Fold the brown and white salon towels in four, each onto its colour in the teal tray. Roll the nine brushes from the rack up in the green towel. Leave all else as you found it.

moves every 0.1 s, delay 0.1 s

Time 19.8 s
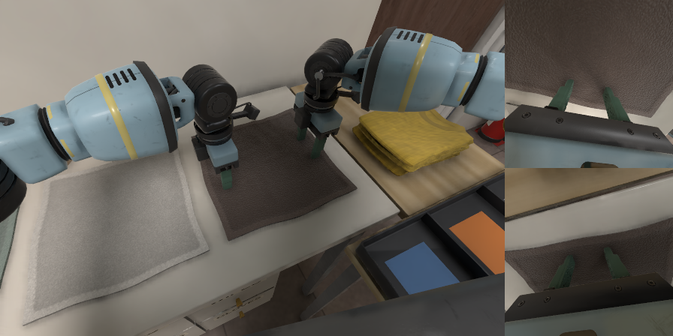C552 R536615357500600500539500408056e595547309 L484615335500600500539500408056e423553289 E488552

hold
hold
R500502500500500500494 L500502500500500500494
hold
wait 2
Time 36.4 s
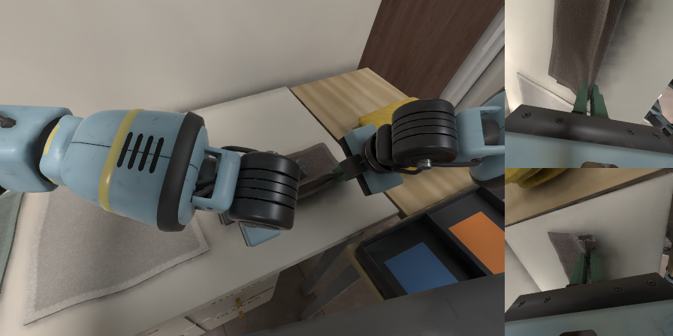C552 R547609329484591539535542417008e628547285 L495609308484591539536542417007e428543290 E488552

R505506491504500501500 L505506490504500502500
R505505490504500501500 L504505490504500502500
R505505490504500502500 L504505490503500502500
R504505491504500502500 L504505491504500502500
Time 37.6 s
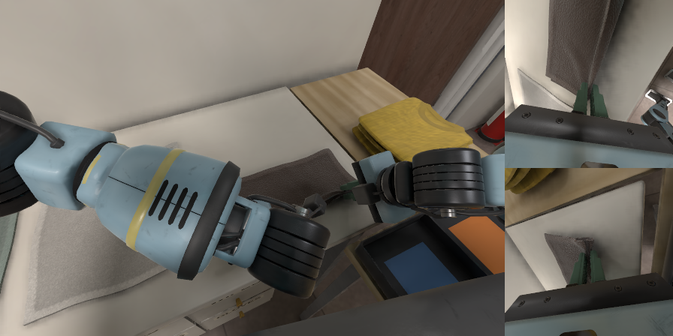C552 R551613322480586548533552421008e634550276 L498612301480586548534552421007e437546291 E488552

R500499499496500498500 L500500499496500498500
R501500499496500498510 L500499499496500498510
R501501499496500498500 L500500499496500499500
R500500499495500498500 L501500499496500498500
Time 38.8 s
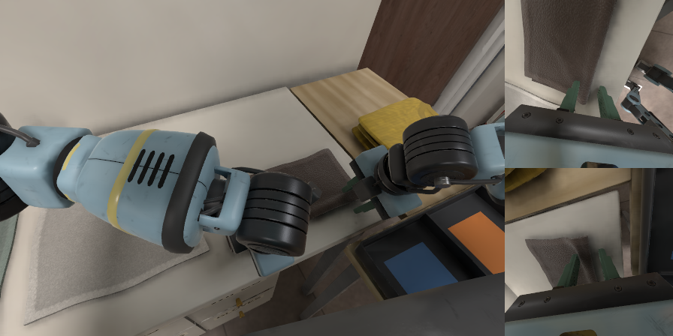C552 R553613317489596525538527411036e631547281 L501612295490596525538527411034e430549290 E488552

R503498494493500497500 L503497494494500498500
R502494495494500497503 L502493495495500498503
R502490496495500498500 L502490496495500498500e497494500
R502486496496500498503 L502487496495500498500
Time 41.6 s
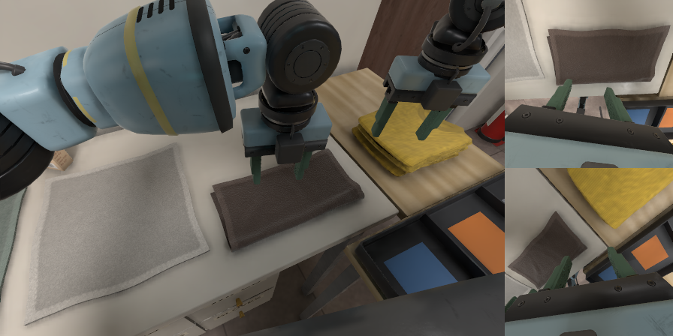C552 R566579331500600501600500491067e627535285 L512586313500600500599500515060e438540291 E488552

R505496507500487500500 L505499509500483500496
R505496507500488500500 L505499508500484500500
R504498504500492499500 L503500505501490500500
R501499501e499496500
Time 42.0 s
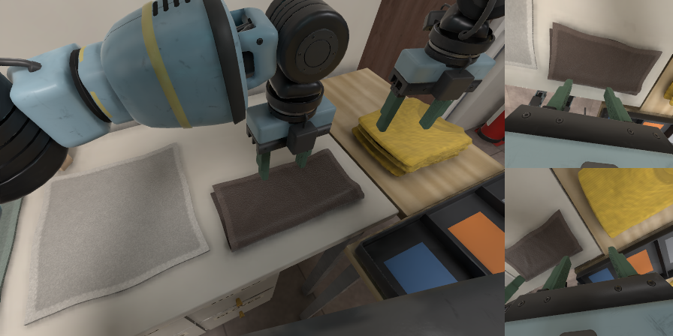C552 R568577334500600500600500509070e627535285 L514586317500600500592500539059e441540291 E488552

R500500500500500500500 L500500500
hold
hold
hold
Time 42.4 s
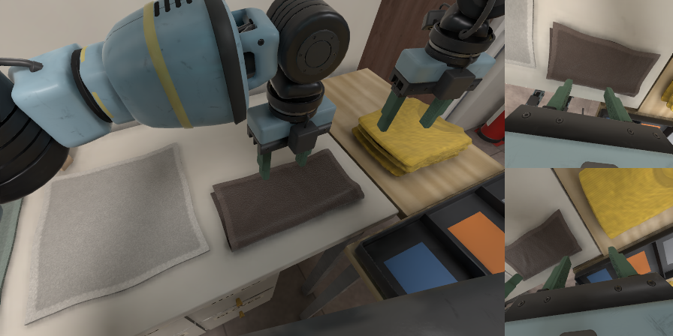C552 R569577334500600500600500510070e627534285 L514586317500600501592500540059e441540291 E488552

L504513504500500500505
L507526507500500500504e508510501
L508530508
L507526509
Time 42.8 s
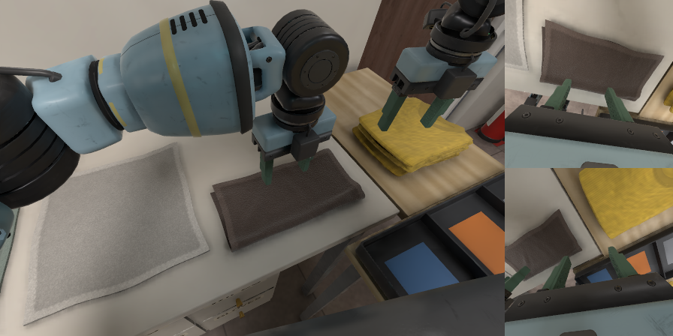C552 R569577334500600500600500510070e627534285 L516592319500600500592500540063e443541291 E488552

L507523508
L507524506500500500503
L506521505
L505519504
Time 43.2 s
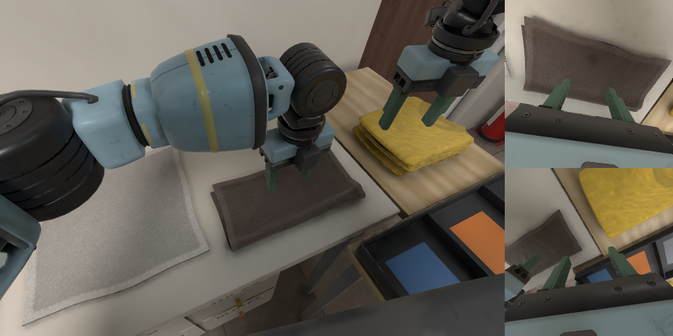C552 R569576334500600500600500510070e627534285 L519602322500600500592500540066e448547291 E488552

L503516504
L502515503
L501512501
L501510500500500499504
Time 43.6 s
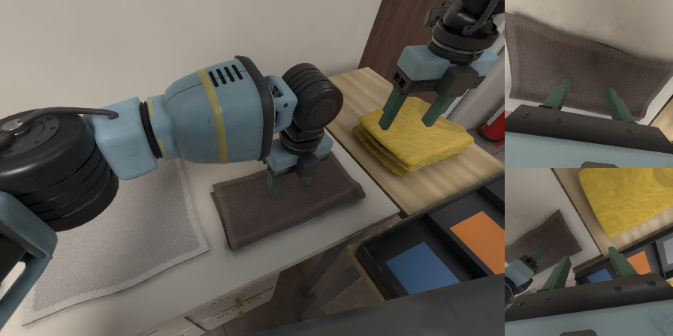C552 R569576334500600500600500510070e627534285 L520609323500600500592500540066e450551290 E488552

L500509500
L499509500500500500497
L500508500
L500507500
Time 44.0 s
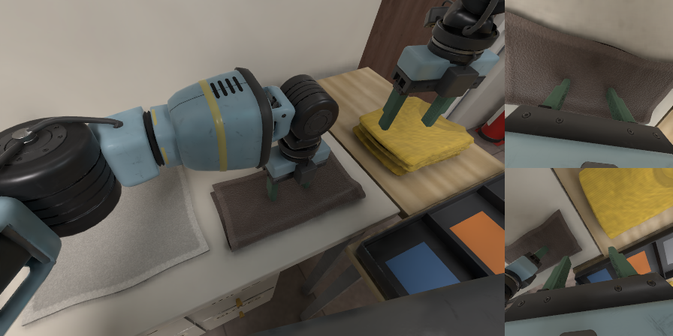C552 R569576334500600500600500510070e627534285 L520613323500600500592500539068e450554290 E488552

L500505500
L500503500e501498500
hold
hold
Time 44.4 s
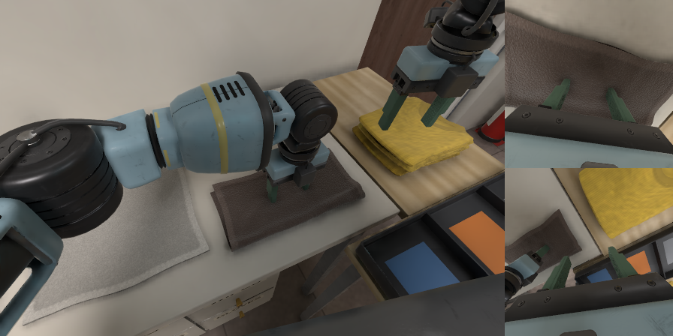C552 R569576334500600500600500510070e627534285 L520615323500600500592500539068e451554290 E488552

hold
hold
L500502500500500500494
hold
hold
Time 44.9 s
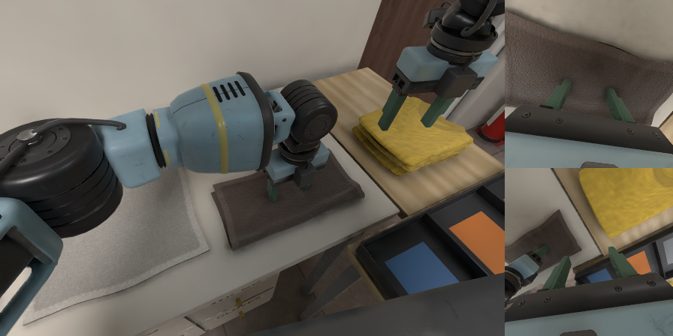C552 R569577334500600500600500510070e627534285 L520615323500600500592500539062e451554290 E488552

hold
L500502500500500500493
hold
hold
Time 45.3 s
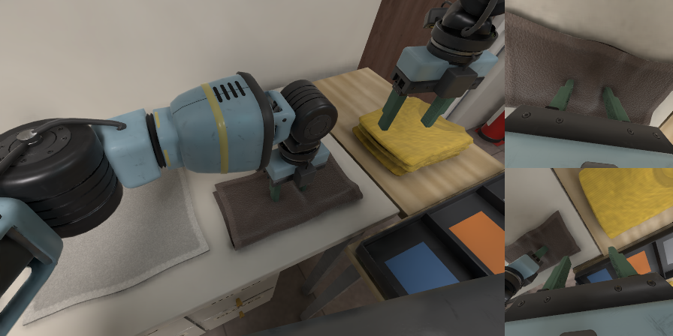C552 R569577334500600500600500510070e627534285 L520615323500600501592500539055e451554290 E488552

hold
L500502500500500500494
hold
L500502500500500500493
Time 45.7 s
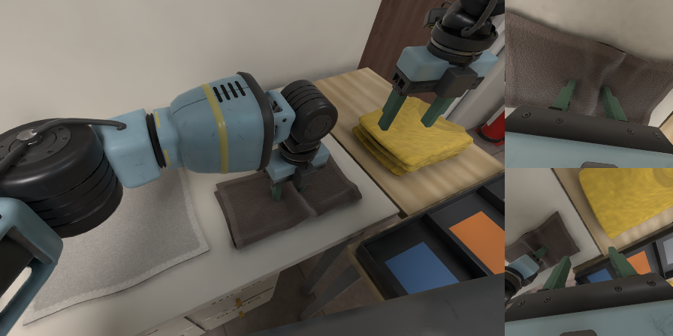C552 R569577334500600500600500510070e627534285 L520615323500600501592500539049e451554290 E488552

hold
hold
hold
L500502500500500500494
hold
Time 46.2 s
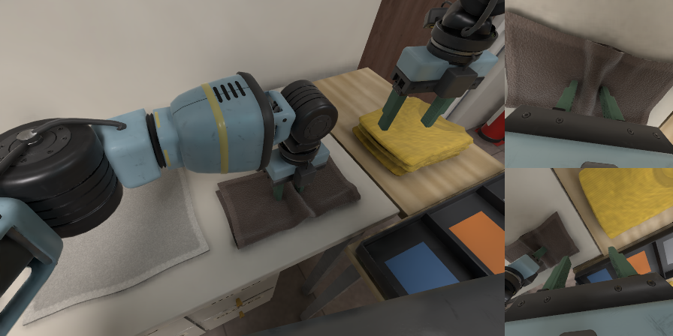C552 R569577334500600500600500510070e627534285 L520615323500600501592500539037e451554290 E488552

L500502500500500500494
hold
L500502500500500500493
hold
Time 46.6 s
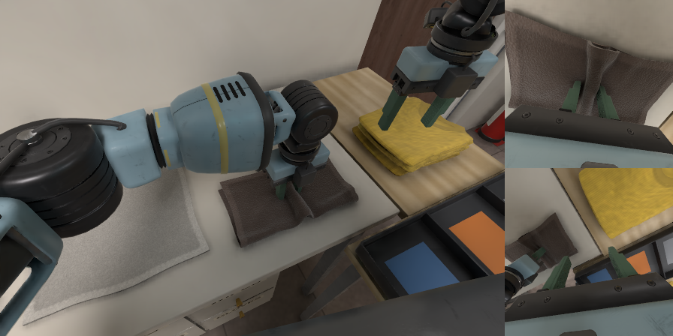C552 R569577334500600500600500510070e627534285 L520615323500600501592500539024e451554290 E488552

hold
hold
L500502500499500500494
hold
L500502500500500500500
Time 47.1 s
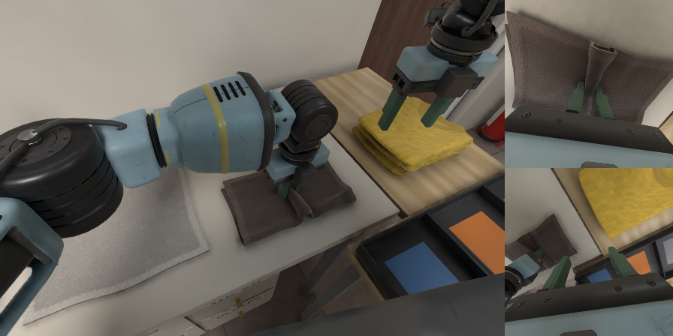C552 R569577334500600500600500510070e627534285 L520615323500600500592500539018e451554290 E488552

hold
L499502500500500500493
hold
hold
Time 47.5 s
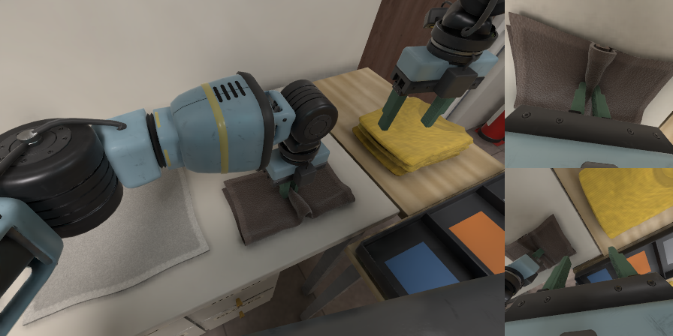C552 R569577334500600500600500510070e627534285 L520615323500600500592500539013e451554290 E488552

hold
L500503500500500500495
hold
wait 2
L500503500500500500495
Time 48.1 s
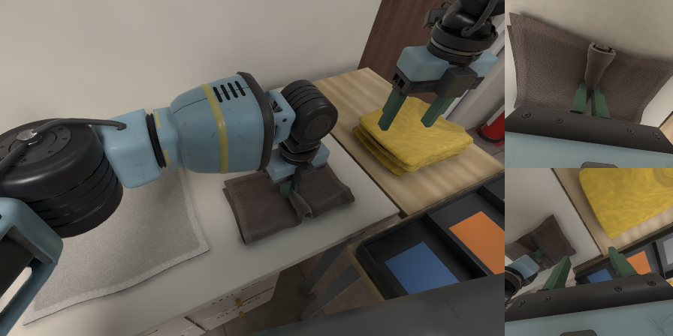C552 R569577334500600500600500510070e627534285 L520615323500600501592500539010e451554290 E488552

hold
L500503500500500500495
L500503500500500500495
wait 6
L499498500
L499493500
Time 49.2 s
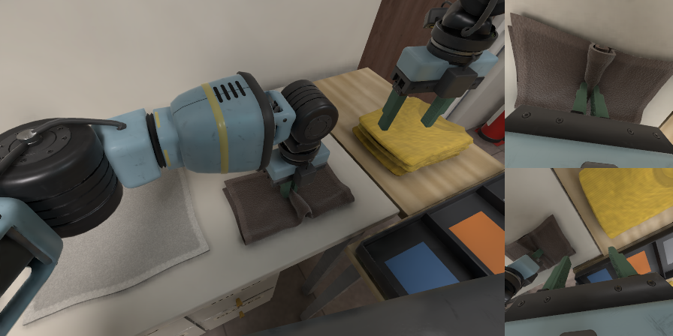C552 R569577334500600500600500510070e627534285 L520615323500600501592500539009e451554290 E488552

L499490500
L500489500
L499488499
L499488499
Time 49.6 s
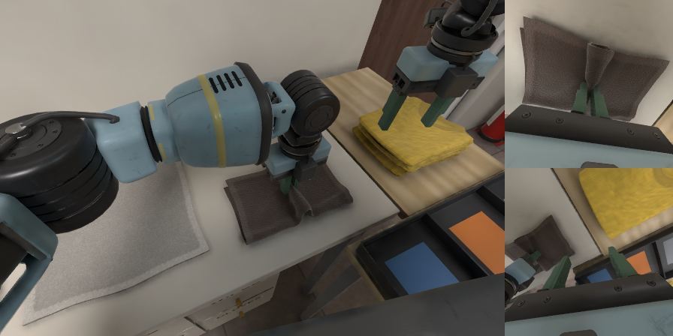C552 R569576334500600500600500510070e627534285 L520610323500600501592500539008e450552290 E488552

L499488500
L499488500
L499488500
L499488500
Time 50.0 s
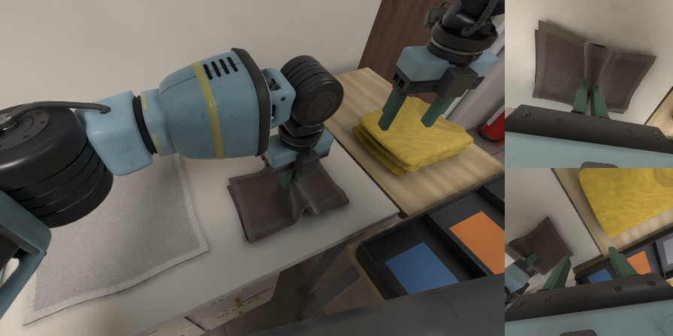C552 R569577334500600500600500510070e627534285 L519605323500600501592500539008e449550290 E488552

L499488499
L499489499
L500494500
L500498500
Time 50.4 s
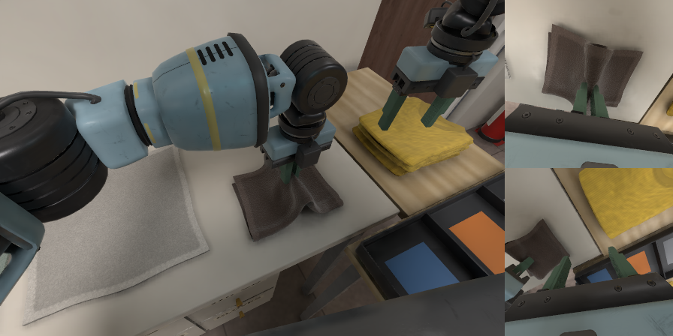C552 R569577334500600500600500510070e627534285 L519600323500600501592500539008e448547291 E488552

L500500500
hold
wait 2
L500492500e500492500
L500484500
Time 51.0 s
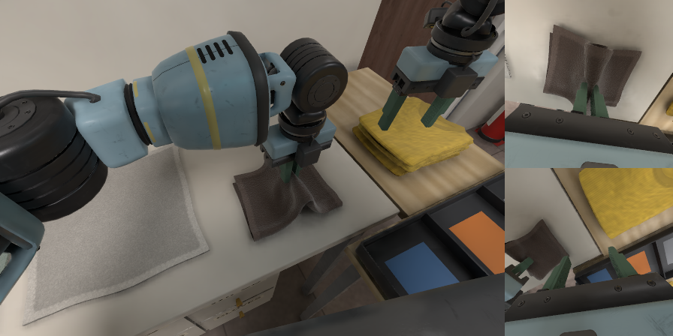C552 R569577334500600500600500510070e627534285 L519600323500600501592500539008e448547291 E488552

L499481500
L499482499
L498482499
L497483499
